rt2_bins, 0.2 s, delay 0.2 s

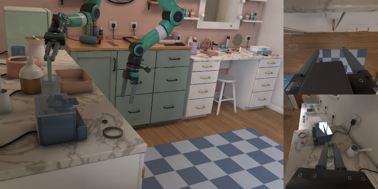R 395 221 1098, 38 79 -48, 90 -44 0, 15. L 34 199 875, 15 0 -99, 0 -100 0, 80. Base. Camera 602 1260 1349, -49 -80 -35, -86 50 7

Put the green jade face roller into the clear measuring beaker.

0 128 128 114 128 128 128 230 128 128 128 128 128 128 0 128 128 128
